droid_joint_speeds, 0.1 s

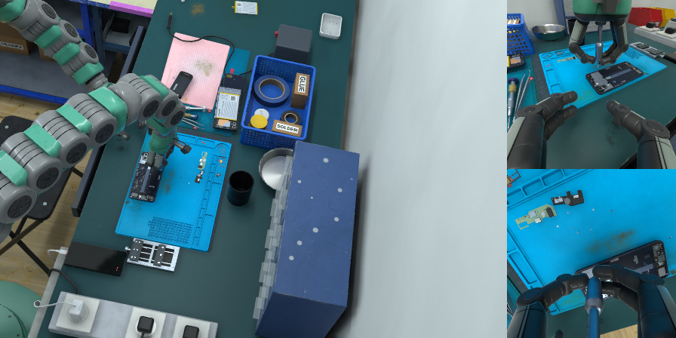R joints -28 21 -2 10 2 25 167, 673 165 40, -1 -1 -100, -71 -71 1, 5, tips 0 -12 130, 12 9 131, -12 12 131. L joints 17 15 30 26 21 14 -43, 611 279 51, 47 -72 -52, -84 -54 0, 40, tips 0 29 145, 12 -28 146, -12 -28 147. Camera 455 -762 1531, 26 48 -84, 95 -29 13

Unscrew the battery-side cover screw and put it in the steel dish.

[0.05, 0.00, -0.04, 0.00, 0.03, 0.00, -0.65, 0.95, 0.000, 0.011, -0.003, 0.000, 0.011, -0.004, 0.000, -0.014, 0.002, 0.00, 0.00, 0.00, 0.00, 0.00, 0.00, 0.00, 0.68, 0.000, 0.000, 0.000, 0.000, 0.000, 0.000, 0.000, 0.000, 0.000]
